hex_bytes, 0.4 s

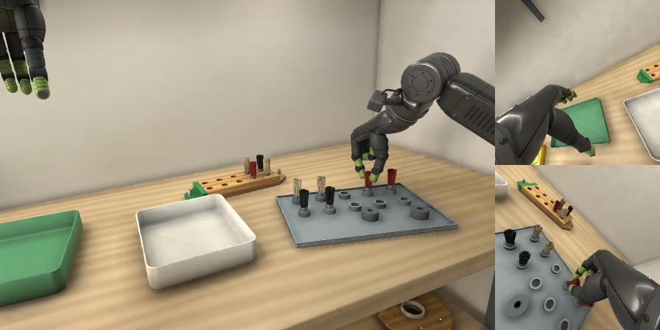R 229 268 658, 0 100 0, -49 0 87, 3, tips 15 33 124, 17 58 126, 7 44 66, -10 40 59, -21 40 53. L -279 34 460, 0 100 0, 57 0 -82, 96, tips 15 12 123, 21 -106 124, 4 -106 125, -13 -107 122, -28 -104 102. Camera 322, -2 33 94, 100 7 0

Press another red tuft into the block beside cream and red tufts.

80B7FD784800800800FFF8008008008008008008018017D680180B7F17FB80D7EC800800800800800800000800800800800800800800800800800800800800800800
